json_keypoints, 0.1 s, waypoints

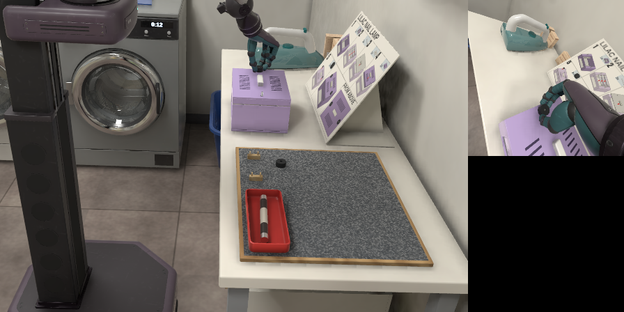R 494 256 122, -2 1 -100, 76 65 -1, 18, tips 12 30 123, 24 62 125, 6 63 124, -10 42 56, -22 42 51. Base. Camera 369 -1260 685, 4 86 -50, 100 -1 5
{"arm": {"points": [496.1, 254.8, 241.9, 479.2, 243.5, 122.2, 508.1, 268.1, 121.8], "thumb": [11.8, 29.9, 123.2], "index": [23.5, 62.2, 124.7], "middle": [6.0, 63.4, 124.2], "ring": [-10.4, 42.4, 56.0], "little": [-21.7, 41.7, 51.1]}, "base": [0.0, 0.0, 0.000]}

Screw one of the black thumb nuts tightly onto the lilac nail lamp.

{"arm": {"points": [495.4, 255.9, 242.9, 483.4, 254.6, 123.0, 506.9, 255.7, 122.9], "thumb": [18.9, 43.5, 119.3], "index": [22.5, 57.0, 122.9], "middle": [6.0, 57.9, 122.4], "ring": [-10.6, 42.6, 55.8], "little": [-21.0, 40.7, 51.6]}, "base": [0.0, 0.2, 0.001]}
